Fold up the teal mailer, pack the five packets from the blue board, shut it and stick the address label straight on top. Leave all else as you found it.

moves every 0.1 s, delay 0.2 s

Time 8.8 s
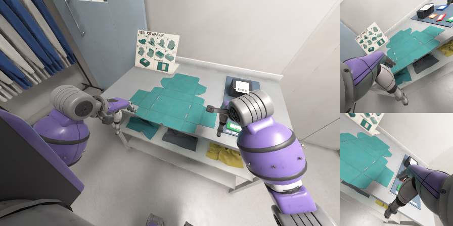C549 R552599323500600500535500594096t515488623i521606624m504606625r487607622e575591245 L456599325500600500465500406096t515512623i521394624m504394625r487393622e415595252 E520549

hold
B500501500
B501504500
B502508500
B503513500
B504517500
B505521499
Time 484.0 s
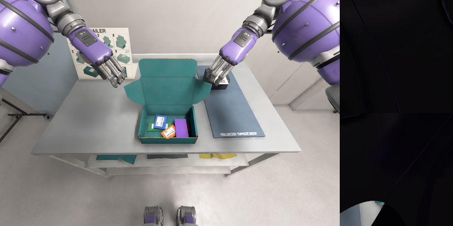C554 R543567337479597509435493424047t515516624i522577625m504577625r488578621e594539290 L452565331512599506422505563047t515484624i521422625m504422625r488422622e402541285 E500554

R495506509504490504500e490496507 L506506513505516492500e512493511
R496509507503494503500e492500505 L506506513505515493500e512493511
R495514504 L507508513505514494500e513493511
R496516502500500500500 L507513509504509496500e509499507
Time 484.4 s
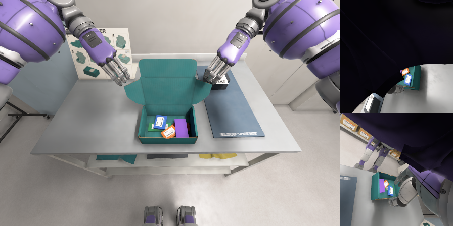C554 R541570341471595510447493416047t515516624i522577625m504577625r488578621e590538293 L455567337525596509440508580047t515484624i521422625m504422625r488422622e407538289 E500554

R496515502 L507517505e506504503
R495515502 L506521502
R495515501 L506521502500500500500
R495517501 L506521502
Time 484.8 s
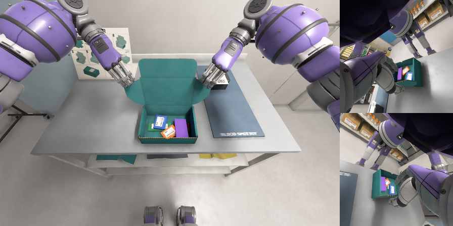C554 R539577342471595510447493415047t515516624i522577625m504577625r488578621e588541294 L458575340529595510447507585047t515484624i521422625m504422625r488422622e410540292 E500554

R495516502 L507521502
R497510501 L504514502
R499504500
L500500500
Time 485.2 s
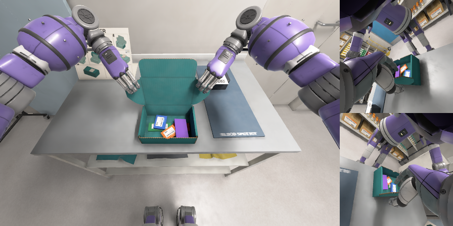C554 R537583342471595510447493416047t515516624i522577625m504577625r488578621e586544294 L461583341529595510447507585047t515484624i521422625m504422625r488422622e412543292 E500554

hold
Rt500502500i499499500m500498500r500499500 Lt500498500i500502500m500501500r500502500
Rt500506500i499496500m500495500r500495500 Lt500495500i500505500m500505500r500505500
Rm500495500 Lt500495500r500505500
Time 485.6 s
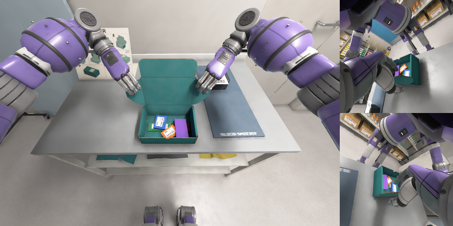C554 R537583342471595510447493416046t515516624i521577625m504577625r488578621e587544294 L461583341529595510447507585046t515484624i521423625m504422625r488422622e412543292 E500554

Rt500505500i500496500m500495500r500495500 Lt500495500i500505500m500504500r500505500
Rt500504500i500496500m500495500r500495500 Lt500496500i500505500m500504500r500505500
Rt500504500i500496500m500495500r500495500 Lt500496500i500505500m500504500r500505500
Rt500504500i500496500m500495500r500495500 Lt500496500i500505500m500504500r500505500
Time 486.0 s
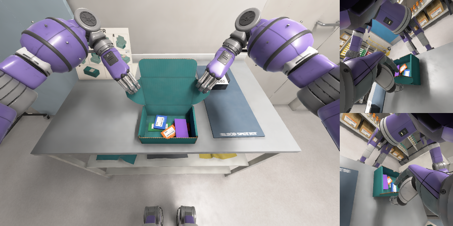C554 R537583342471595510447493416033t515523624i521571625m504570625r488571621e587544294 L461583341529595510447507585033t515477624i521430625m504428625r488430622e412543292 E500554

Rt500504500i500496500m500495500r500495500 Lt500496500i500505500m500504500r500505500
Rt500504500i500496500m500495500r500495500 Lt500496500i500505500m500504500r500505500
Rt500504500i500496500m500495500r500495500 Lt500495500i500505500m500504500r500505500
Rt500505500i500496500m500495500r500495500 Lt500495500i500505500m500504500r500505500
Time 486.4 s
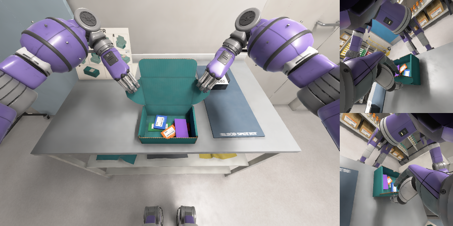C554 R537583342471595510447493416022t515528624i521566625m504563625r488565621e587544294 L461583341529595510447507585023t515473625i521436625m504433625r488436622e412543292 E500554

Rt500504500i500496500m500495500r500495500 Lt500495500i500505500m500504500r500505500
Rt499500500i500496500m500495500r499500500 Lt500495500i500505500m500504500r500506500
Rt500499500i500496500m500495500r500501500 Lt500495500i500505500m500504500r500506500
Ri500496501m500495500 Lt500495500i500506500m500504500r500501499
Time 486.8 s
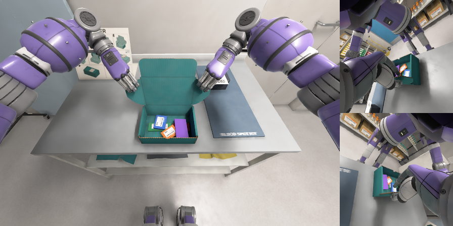C554 R537583342471595510447493416015t515530625i521562625m504558626r487562622e587544294 L461583341529595510447507585013t515467625i521441626m504438625r488441622e412543292 E500554

Ri500496500m500494500 Lt499500500i500506500m500504500
Ri500494500 Lm500504500
Ri500493500m500499500 Li500503499m500505500
Rm500500499 Lm500505500
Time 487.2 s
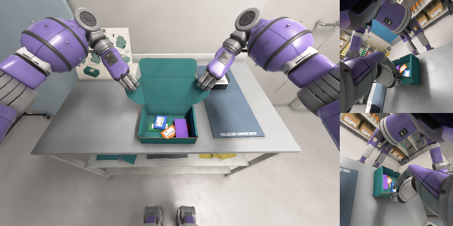C554 R537583342471595510447493416012t515528625i521557626m504553626r488563622e587544294 L461583341529595510447507585005t515466625i521448626m504443625r488441621e412543292 E500554

Rt501508498i500497498m500497498r500499499 Li500501500m500505500
Rt502524492i500490494m500492496r500497499 Lt501494498i500502499m500500499
R500500499t504536484i499484490m501487494r500495498 Lt503478492i499511495m500504497r500502500
R499500498t505538481i499483491m501484492 Lt505464483i498518491m500508495r500504499
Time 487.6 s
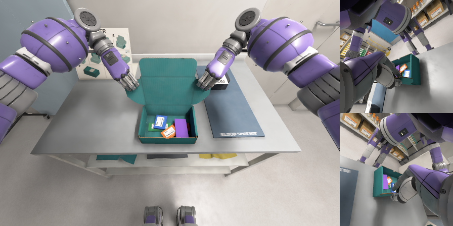C554 R537583342471595510447493416004t515532624i521549623m504553626r488562621e586544294 L461583341529595510447507585003t515466625i521450625m504447625r488442621e412543292 E500554

R499500497t505534482m501483490r500496499 L501500499t505462479i498521488m501511494r500505498
R499499496t505534482m499483490 L501499498t505464480i497522488m501511494r501505498
R498499495i499484491 L501499498501501500500t505464480i497524487m501512494
R498500496
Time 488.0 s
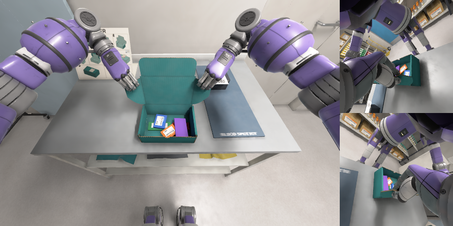C554 R537583341471595510447493415000t514536623i520547623m504552626r488558620e587544293 L461583341529595510447507585000t515461623i521450625m505447624r488444620e412544292 E500554

R499500498 L501500499m499511494
hold
hold
hold
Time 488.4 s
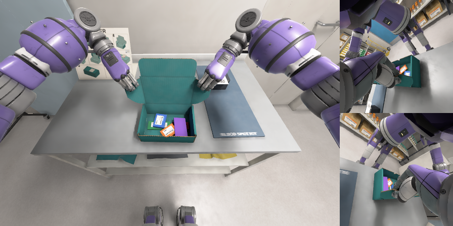C554 R536583340471595510447493415000t515536623i521547623m505552626r488557620e588544292 L461583340529595511448507585000t515462623i521451625m504448624r488446620e412544291 E500554

R496500496500508499500 L504500496500492501500
R493500491500516499500 L507500492500484501500
R492499489500519499500 L508499489500481501500i497524486m501509495r500501500
R491499490500519499500t505533483m501485492r500498500 L508499490500482501500e480501484
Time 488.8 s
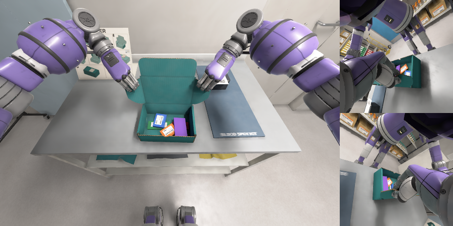C554 R535583338474596513438494422000t515536623i521547623m505551625r488557620e592546289 L462583339526595514438506578000t515462624i521451625m503449624r488447620e408545288 E500554

R491499492500519499500 L508499491500481501500
R492499493501518499500 L508499492500481501500m502508496r500501500
R493499493501518499500i498483490m502488492r500498500e516498487 L508499493500482501500
R493500493501519499500e515497487 L508500493501482501500
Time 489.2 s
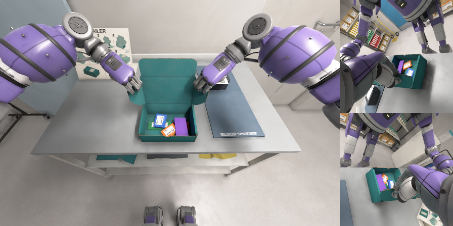C554 R532582335481596520419496442000t516536623i521547623m503549625r488555620e600547283 L465582335519596520419504558000t515462624i521451625m503449624r488447620e400545282 E500554

R493500494501519499500e513498488 L507500494501482501500r500502499
R492499494501518499500t503533483i498482489r501498500e510498489 L507499494501481501500
R492501495501518499500e509498491 L507501495501482501500
R492501496501519500500 L508500496502482500500
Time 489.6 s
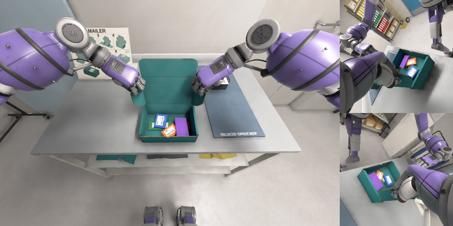C554 R529582332490596526405499470000t516536623i521547623m505549625r488553620e605546278 L468582332510596526405501531000t515462624i521451625m504449624r488447620e395545277 E500554

R492501496501519500500r500498499 L509501496502481500500
R491500497502518499500 L509499497502481501500
R492501497502518499500 L508500497501482501500
R491501497502519499500 L508501497501481501500
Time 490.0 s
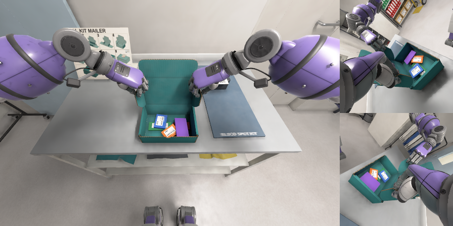C554 R526582331499595530400500497000t515536623i521547623m505549625r488552620e608545276 L472582331501595530400500504000t515462624i521451625m504449624r488447620e392544273 E500554

R491501498502519500500 L508500498502481500500e500497500
R492500499502518500500 L508500499502481500500e501498502
R492501499501519500500 L509500500502481500500
R492501500501519500500 L509501500501482500500t504464480m501508496r500504498
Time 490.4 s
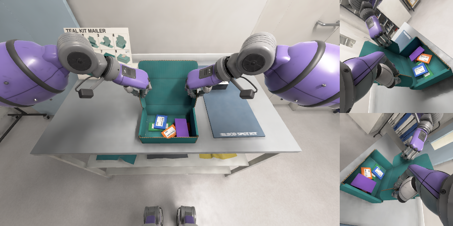C554 R523582330507595531402501521000t515536623i521547623m505549625r488552620e607545276 L474582331493595531402499480000t515462624i521451625m504449624r488447620e392543273 E500554

R492500500502518500500 L507500500501483500500
R493500500502515500500 L506500500501485500500
R496500500501509500500 L504500499501491500500
hold
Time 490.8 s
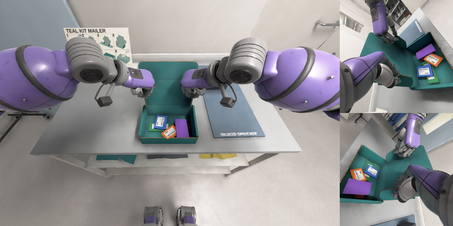C554 R520582330515594530411500545000t515536623i521547623m505549625r488552620e603548279 L477582330485594530410500457000t515462624i521451625m505448624r488447620e395545276 E500554

hold
hold
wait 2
Rt504533484i498481489m500488493r500497499
hold
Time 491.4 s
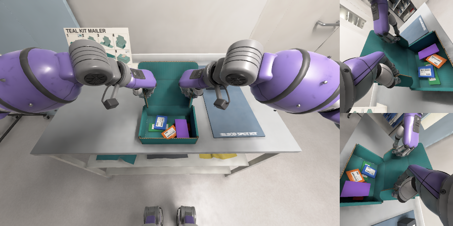C554 R520582330516594530412500547000t515536623i521547623m505549625r488552620e603548280 L477582330484594530411500454000t515462624i521451625m505448624r487447620e395546277 E500554

L500499500500499500500
hold
Lt504464481m500507496r501505498
Rm503489494r501496498
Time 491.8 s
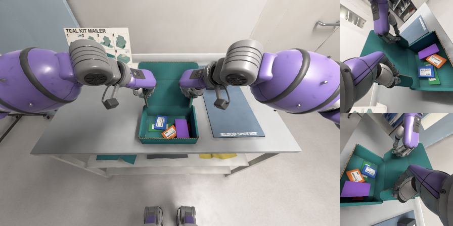C554 R520582330516594530412500547000t515536623i521547623m502549625r488552620e603548280 L477582330484594530411500454000t514462624i521451625m505448624r488446620e395546277 E500554

hold
hold
L500500500
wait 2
R500502500 L500501500
Re500495498 L500502500i497524486r501506497e500496498
R501502500e500491495 L500502500e501492495
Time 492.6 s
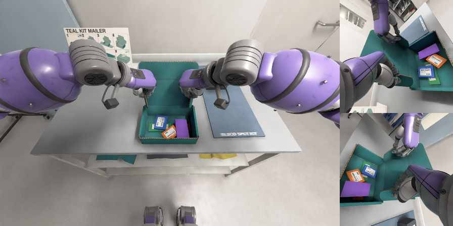C554 R520583330516594530412500547000t514536623i521547623m502549625r488551620e603548280 L477583330484594530411500454000t514462624i521451625m505448624r488447620e395546277 E500554

R501503501e499488492 Le502489493
Re498487491 Le503487492
Re497486490 Le503485491
R501502500t504533484i498481488r500497499e496485489 Le504485490
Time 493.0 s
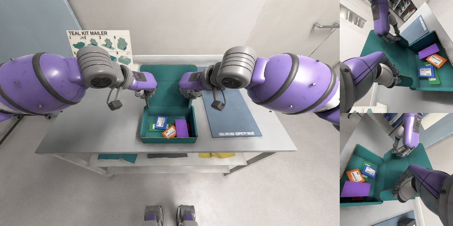C554 R520590335516594530412500547000t515536623i521547623m502549625r488551620e602550281 L477590335484594530411500454000t514462624i521451625m505448624r488447620e396549279 E500554

Re496485489 L500501500e505485490
R501501500e495486490 L500500500e505486491
R500500500e496490492 Le504489492
Re497493495 L500499500t505465481m499506497
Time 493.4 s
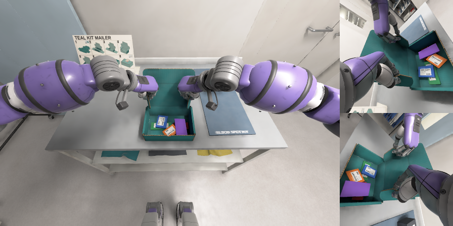C554 R520597341516594530412500547000t514536623i521546623m502549625r488551620e601551283 L477597341484594530411500454000t514462624i521451625m505448624r488446620e398549281 E500554

hold
L500499500
Rt504533484m503488493r501496498
hold
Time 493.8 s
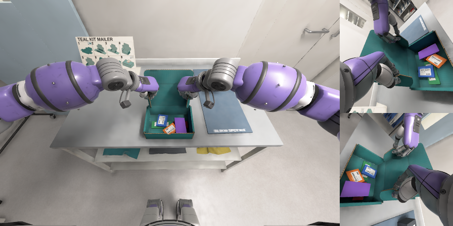C554 R520599343516594530412500547000t514535623i521546623m502549625r488551620e600552285 L477599343484594530411500454000t514462624i521451625m503448624r488447620e399550283 E500554

hold
Rm501490494
R501500500 L499499500501500500500
R503501496502494500500 L497501496502506500500
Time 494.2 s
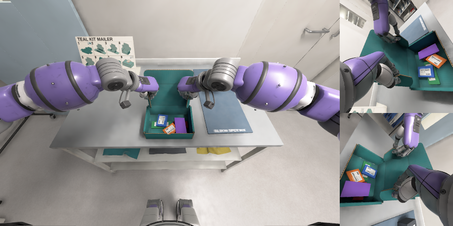C554 R520599343516594530412500547000t515535623i521546623m505549625r488551620e600552285 L477599343484594530411500454000t514462624i521451625m503448624r488447620e399550282 E500554

R506503491503487501500 L494502490503513499500
R508504488504483501500 L493504487504516499500
R508505487505484501500 L493505487505515499500
R506507488506488501500 L495507487506511499500
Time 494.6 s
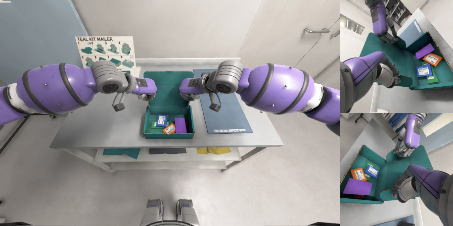C554 R522600340509592537405498530000t514535623i521546623m507549625r488551619e604550281 L476600340491592537404503471000t514462624i521451625m503448624r488447620e394549278 E500554

R504509487506492500500i498480487m498491495 L497508487506507500500
R503510487507495500500 L498509487506504500500
R503510488507496500500 L498510488506504500500
R503510488507496500500 L498510488507504500500
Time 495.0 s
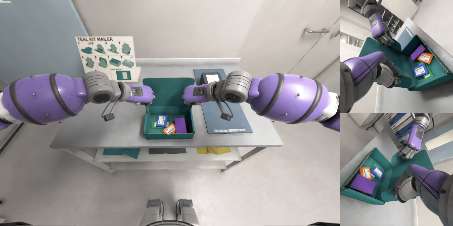C554 R523603336504589546402495519000t514535623i521546623m504549625r488550619e609551275 L474603336495589546402505481000t514462624i521451625m503448624r488447619e390549272 E500554

R502510488507496500500 L498511488507503500500i497525485m501505498r501505497
R502511489507497500500 L498512488506503500500
R502512490506498500500 L498512489506502500500
R502512490506498499500 L498513490506502500500r500503498
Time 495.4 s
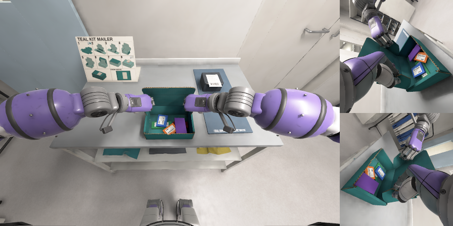C554 R524607331502583555401494513000t514535623i521546622m504548624r488550619e611554269 L474607331498583556401506487000t514462624i521451625m504448624r489447619e388552267 E500554

R502512491506497499500 L499513491506502500500
R502513492507497499500 L498514491506502501500
R502513492507498499500 L498514492506502501500
R502514493507498499500t506533484m501492496 L499514493507502501500
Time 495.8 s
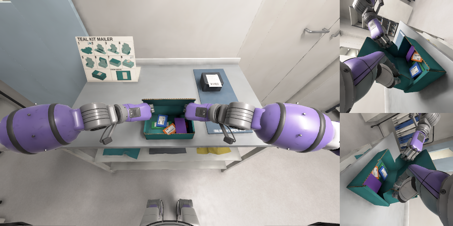C554 R524612327500577564400494508000t513535623i521546622m504548624r488550619e613557264 L473612327500577564401507491000t513462623i521451625m504448624r489447618e387556261 E500554

R501514493508498499500 L499515494507502502500t507465482r500502499
R502515494509498499500 L499516494508502502500
R502514494508498499500 L498515494508502502500
R501510496505499499500 L498511496
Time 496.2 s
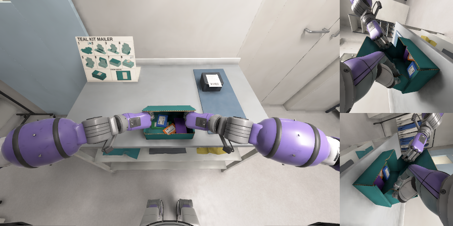C554 R525618324499568574400495503000t513535623i521546622m503548624r488550619e613563258 L473618324501567574400505496000t513461623i521451625m504448624r488447618e387561256 E500554

Li497527484
hold
Rt507533484i498479486
Rt506527489i499483489m501493497r500498499 Lt505472487i498523487m501505498r500501500
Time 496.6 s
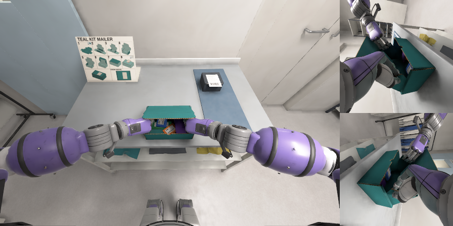C554 R525619324499565576400496503000t513535624i520546622m503548625r488550619e612565255 L473619323501565576400504497000t514461623i521450625m504448625r488446618e387563253 E500554

Rt502511497i499493497m501497499r500499500 Lt502489496i499509496m500502499
Rt500499500i500501500m500501500r500501500 Lt500501500i500499500m500499500r500499500
Lt500501500
Rt500499500i501502500m500502500r500502500 Lt500502500i500499500m500498500r500498500
Rt500498500i500502500m500502500r500503500 L499501501500500500500t500502500i500499500m500498500r500498500
Rt501496500i500506501m500506500r500506500 Lt501505500i500494500m500495500r500494501
Rt502492500i500514501m499515500r500511501 Lt501510500i500486499m500489500r500488502
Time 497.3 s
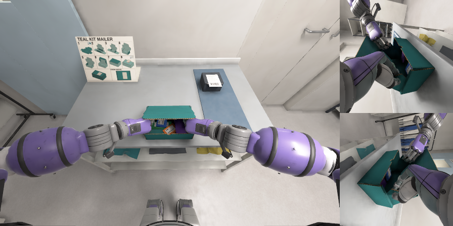C554 R525620324499565576400496503002t513533624i521549623m503551625r488552619e612565255 L473619323500566575400504497002t513463624i521447626m504445625r488444618e387563253 E500554

Rt502495501i501513502m499514501r500507501 Lt501507500r499487502
Rt501499501i501510502m500509501r500508502 Lt501504501i500492500r499492502
Lr500498501
Ri500502500m502501500 Li500501500r500501501
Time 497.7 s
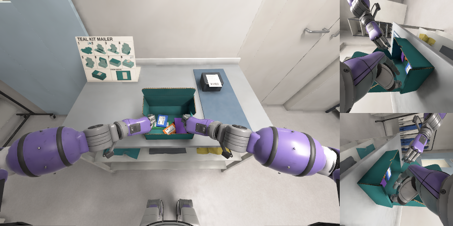C554 R525620324499566576400496503022t514526624i521562625m502565625r488561620e612565255 L472620324501566576400504497022t514472624i521434625m504435625r488432620e387563253 E500554

R500500500 Li500501500r500503500
Rm501500500
R500499499i500501500 L500499499r500502500
R500495494 L500495494
R500489487 L500489487
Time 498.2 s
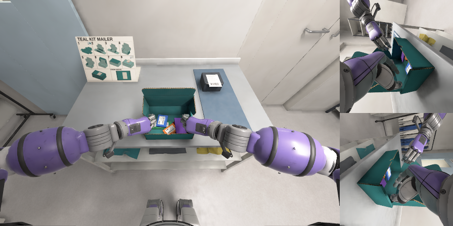C554 R525619324499565576400496503023t515528625i521565625m504566625r488565621e612565255 L473619324501566576400504497023t515472625i521434625m504434625r487433621e387563253 E500554

R501486484 L500486483
R501486483 L499486483
R505487485r499501500 L495487485
R510488488 L490487488
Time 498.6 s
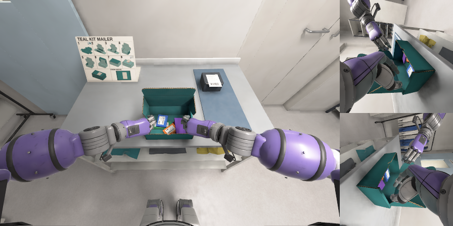C554 R525614317499566576400496503023t515528625i521566625m504566625r488565621e615562252 L472614317501566576400504497023t515472625i521434625m504434625r488434621e384560250 E500554

R520489492 L480489491
R528491495 L472491494
R533491497 L468492496
R533492497 L467492497
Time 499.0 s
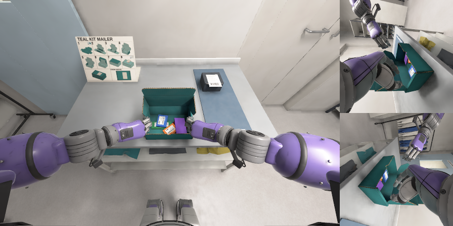C554 R531610314499565576400496503023t515528625i521566625m504566625r487566621e621553246 L466610313501566576400504497023t515472625i521434625m504434625r488434621e379551244 E500554

R532491497 L467492497
R531492497 L469492497
R521495498 L479495498
hold
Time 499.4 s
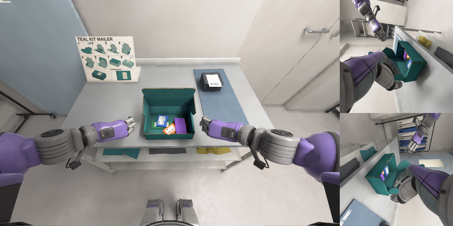C554 R545606312499566576400495503023t515528625i521566625m504566625r487566621e626539239 L452606312501566576400504497023t515472625i521434625m504434625r488434621e375536237 E500554

hold
hold
hold
B500502498
